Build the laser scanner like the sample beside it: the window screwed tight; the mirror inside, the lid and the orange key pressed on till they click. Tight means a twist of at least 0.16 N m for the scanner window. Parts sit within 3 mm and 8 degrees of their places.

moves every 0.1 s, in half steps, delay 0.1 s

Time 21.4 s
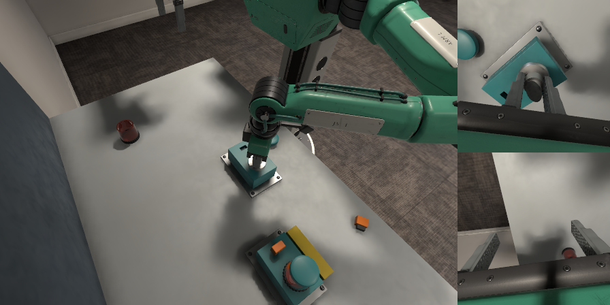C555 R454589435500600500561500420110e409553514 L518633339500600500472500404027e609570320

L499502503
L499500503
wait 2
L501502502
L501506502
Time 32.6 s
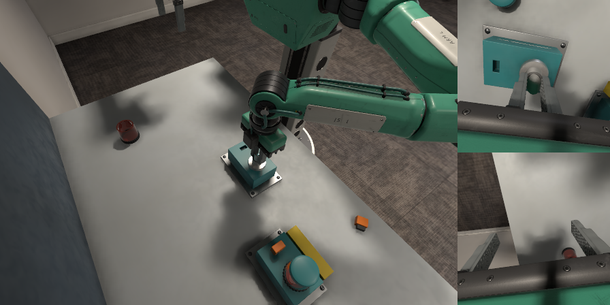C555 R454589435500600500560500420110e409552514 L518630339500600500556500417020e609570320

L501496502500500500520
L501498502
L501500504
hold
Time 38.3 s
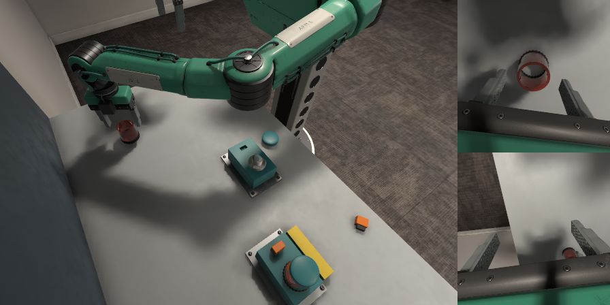C555 R454589435500600500561500420110e409552514 L418636372500600500600500504081e509576352

L501530502
L501530502
L503526501
L503522501
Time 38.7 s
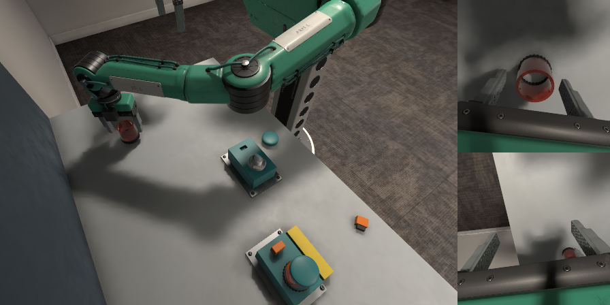C555 R454589435500600500561500420110e409552514 L417643372501600500600499504081e508580353

L504516501
L504510501
L502504499
hold
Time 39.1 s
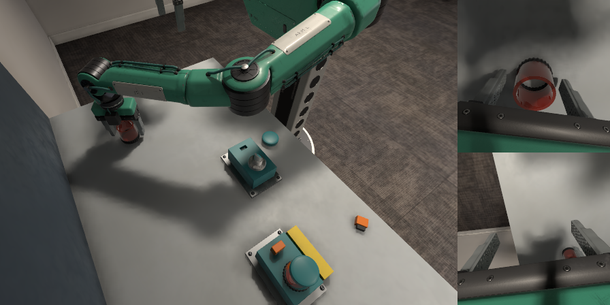C555 R454589435500600500561500420110e409552514 L417647373500600500600500504081e508582354

hold
hold
L504496501501500502483
L504496501501500502460
L504498501500500500460
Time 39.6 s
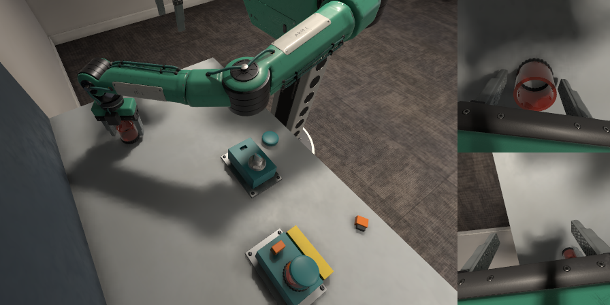C555 R454589435500600500561500420110e409552514 L417647373500600500600500504067e509582354

L504498501500500500490
L503498501500500500490
L502498499500500500490
hold
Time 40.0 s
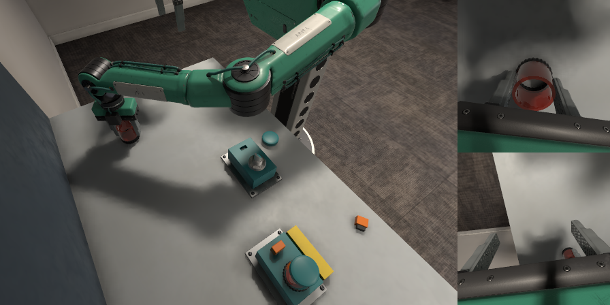C555 R454589435500600500561500420110e409552514 L418646373500600500600500504054e509582353

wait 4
L504496501
L504482501
L504466499500498500500
L513454496e505474488
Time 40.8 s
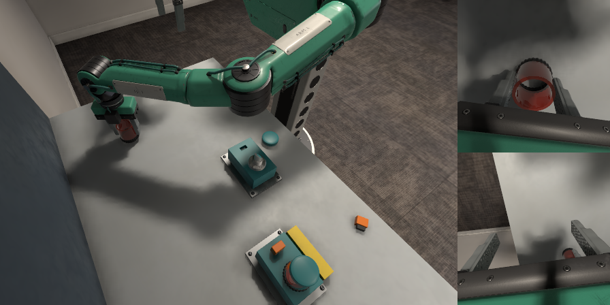C555 R454589435500600500561500420110e409552514 L418644373500600500600500504054e509582353

L525452494500496500500
L534452489500490500500
L543460484500486500500
L555470483500482500500
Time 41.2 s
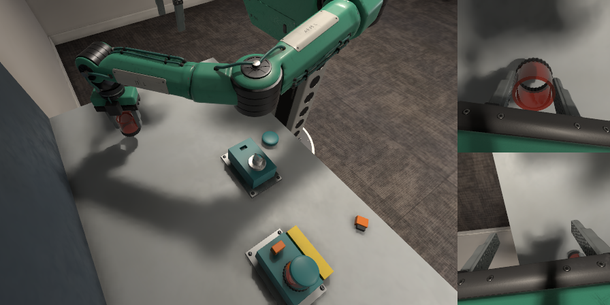C555 R454589435500600500561500420110e409552514 L423635371500600500600500510054e513576348

L566476482502480499500
L569478479502480499500
L568478475500482500500
L570478476499482498500e556488459
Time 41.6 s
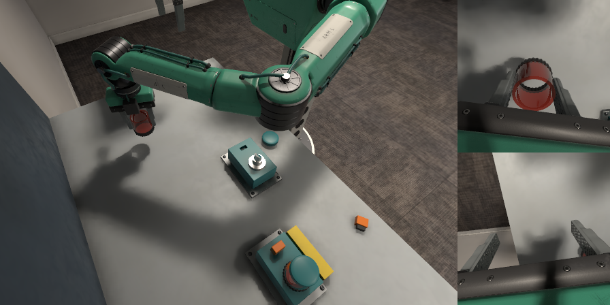C555 R454589435500600500561500420110e409552514 L437629367499600500597501524054e524575338

L573478479501480497500
L574480477501480497500
L576482474500480500500
L573482473500480500500
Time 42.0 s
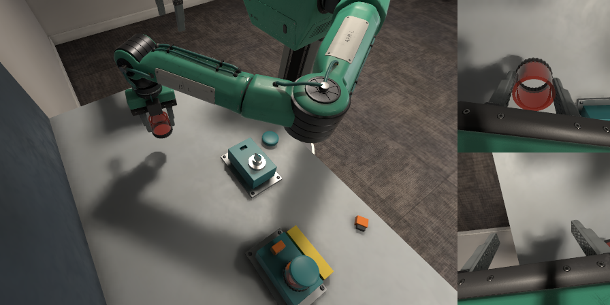C555 R454589435500600500561500420110e409553514 L452625361500600500593500538054e537573329

L571480474499480498500
L568480475501480497500
L566480475502482499500e561490479
L568480477500482500500e565486480
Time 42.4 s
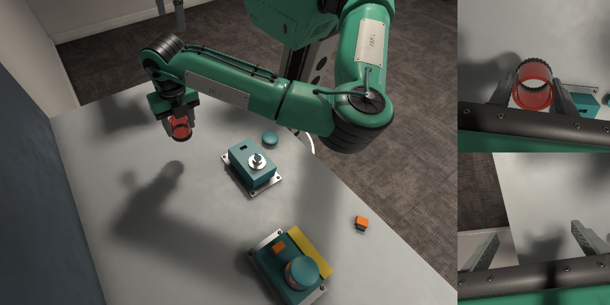C555 R454589435500600500561500420110e409553514 L467621355500600500586500552054e552572322

L571480478500480500500
L571478478499480498500
L566476477499480498500
L567480479500480500500
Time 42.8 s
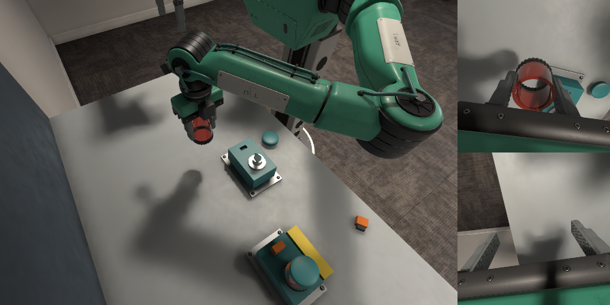C555 R454589435500600500561500420110e409552514 L482617350500600500577500564054e568570318

L569484481500482500500
L571488480500482500500
L571492478500482500500
L571500478501482497500
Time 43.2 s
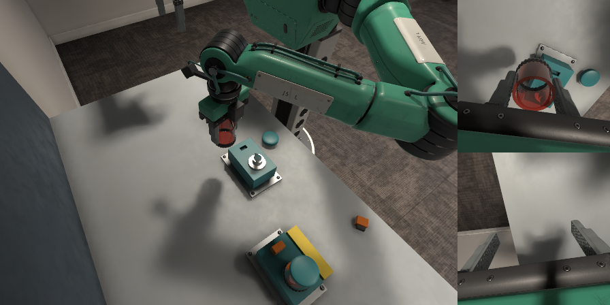C555 R454589435500600500561500420110e409552514 L497614345499600500567501574054e584568317

L571504480501482497500
L566504482500486500500
L554502485500488500500
L541500489500490500500
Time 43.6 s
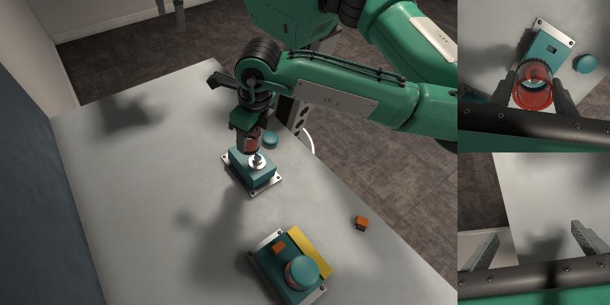C555 R454589435500600500561500420110e409552514 L512615341500600500558500582054e601568318

L532500494499492498500
hold
L504498501
L501498502
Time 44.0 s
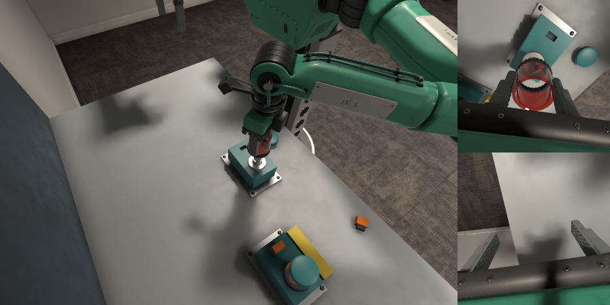C555 R454589435500600500561500420110e409552514 L517615339500600500554500584054e608568320

hold
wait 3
L499498504
hold
hold
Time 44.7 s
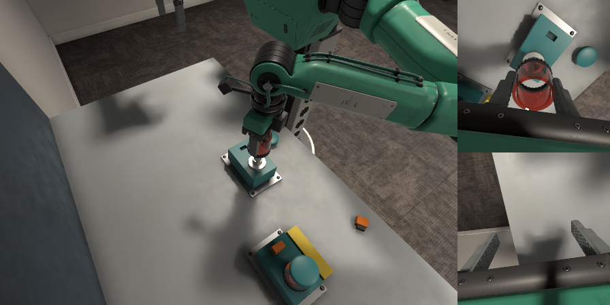C555 R454589435500600500561500420110e409552514 L517615339501600500554499584054e608568320

hold
L503506501
L503514501e502498499
L503522501
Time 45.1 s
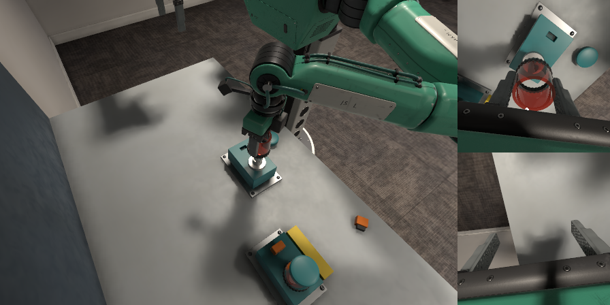C555 R454589435500600500561500420110e409552514 L517617339501600500554499584054e608568320

L501526502
L501532504
L501536504
L501532504
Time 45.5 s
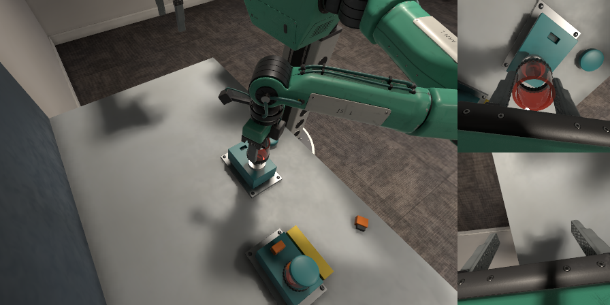C555 R454589435500600500561500420110e409552514 L517624339501600500554499584054e608569320

L503524503
L503518501499500503500
L501514502
L501506502
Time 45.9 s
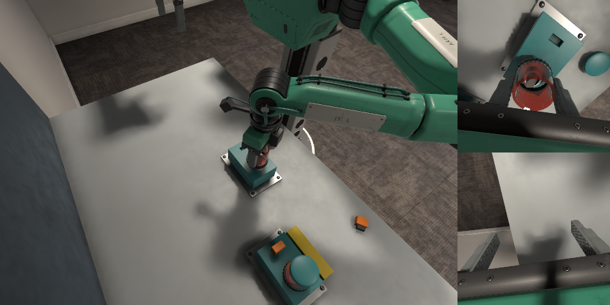C555 R454589435500600500561500420110e409552514 L518629339500600500554500584054e609571320

hold
hold
L500498500
hold
L501500502
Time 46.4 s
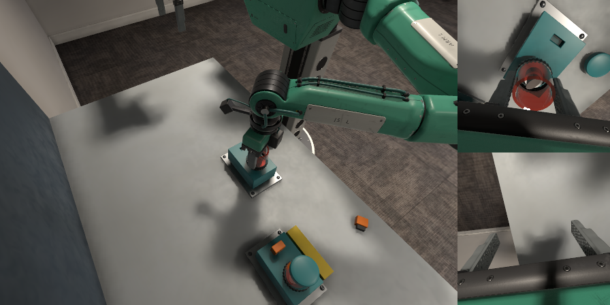C555 R454589435500600500561500420110e409552514 L518630339500600500554500584054e609571320

L501502502
L501502502
L500502500
L500504500
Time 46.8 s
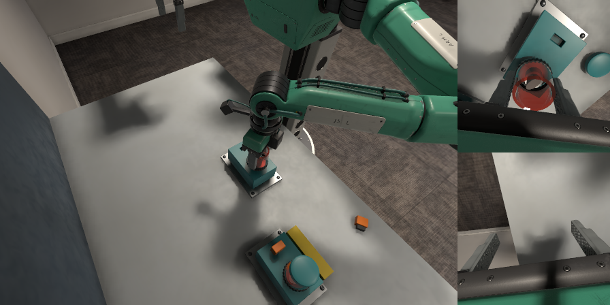C555 R454589435500600500561500420110e409552514 L518630339500600500554500584054e609571320

L500506500
L500508500
hold
L501510502
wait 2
L501508502500512500500
L501506502500528500500
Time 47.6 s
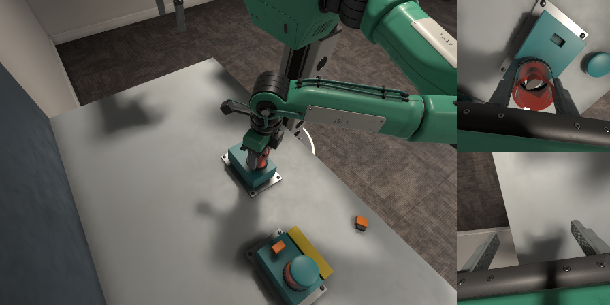C555 R454589435500600500561500420110e409553514 L518630339500600500554500584054e609571320

L501506502500542500500
L501506502500554500500
L501508502500564500500e497496499
L501508502500570500500
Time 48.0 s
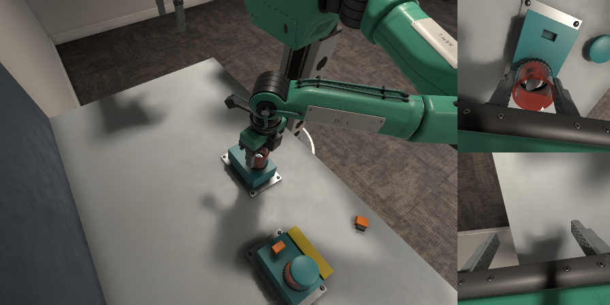C555 R454589435500600500561500420110e409553514 L518630339500600500576500565054e609571320

L501508502500574500500
L499508503500574500500
L501508502500574500500
L501508502500576500500
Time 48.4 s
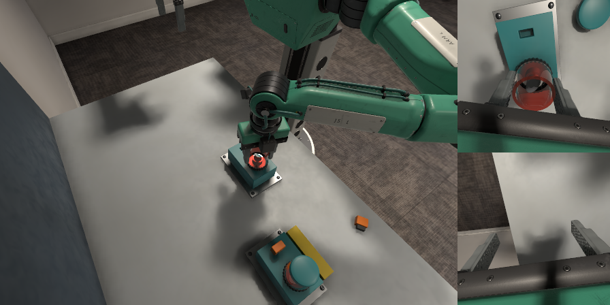C555 R454589435500600500561500420110e409552514 L518630339500600500599500517054e609571320

L501510502500574500500
L501510502500574500500e497498499
L501510502500574500500e497496499
L501510502500576500500e496502499
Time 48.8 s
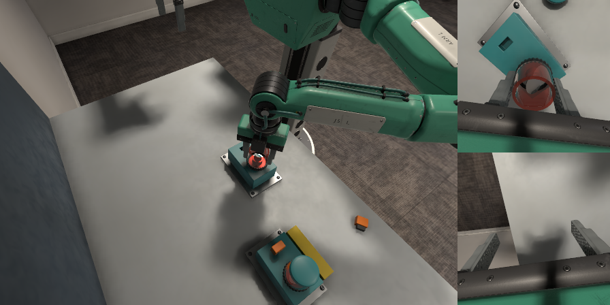C555 R454589435500600500561500420110e409552514 L518631339500600500593500462054e609570320

L501510502500576500500e496504499
L501508502500574500500e497500499
L501508502500574500500
L502508499500574500500
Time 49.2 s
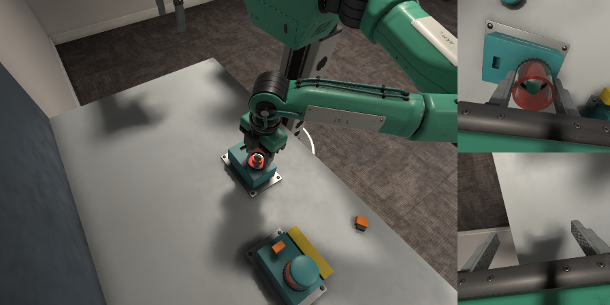C555 R454589435500600500561500420110e409553514 L518631339500600500558500419054e609570320

L502510499500568500500
L500510500500560500500
L501510502500548500500
L501510502500534500500
